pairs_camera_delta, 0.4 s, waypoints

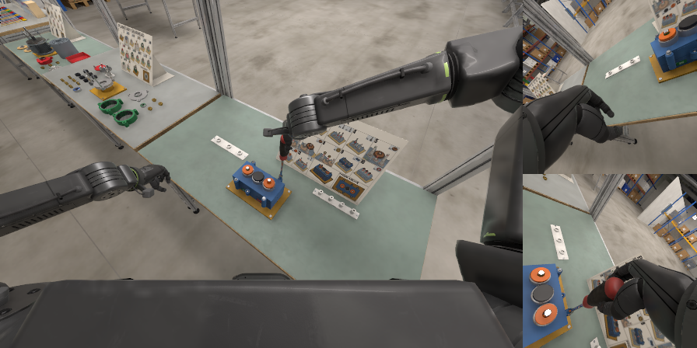R 79 -92 548, 0 57 82, 0 -82 57, 22, tips 13 22 104, 19 58 105, 5 56 105, -8 35 48, -18 35 43. L -323 37 587, 0 56 83, -17 82 -55, 10, tips 13 -24 105, 13 -56 106, 5 -37 62, -9 -34 55, -18 -33 50. Base. Head 0 56. Camera 1550, 0 -56 -83

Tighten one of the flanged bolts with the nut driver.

R: position x=-3 y=+0 z=-2 rotation rx=+0.7 ry=+15.8 rz=+22.3 grip=-14 thumb thumb_x=+3 thumb_y=+22 thumb_z=-8 index index_x=-2 index_y=-13 index_z=-4 middle middle_x=-1 middle_y=-10 middle_z=-4 ring ring_x=+0 ring_y=+0 ring_z=+1 little little_x=+0 little_y=+0 little_z=+0 | L: position x=-3 y=+1 z=+0 rotation rx=+0.0 ry=+0.3 rz=+0.0 grip=-1 thumb thumb_x=+0 thumb_y=+1 thumb_z=+0 index index_x=+0 index_y=+0 index_z=+0 middle middle_x=+0 middle_y=+1 middle_z=-1 ring ring_x=+0 ring_y=+0 ring_z=+0 little little_x=+0 little_y=+0 little_z=+0 | base forward=+0 left=+0 turn_left=+0.1 | head pan=-0.1 tilt=+0.0
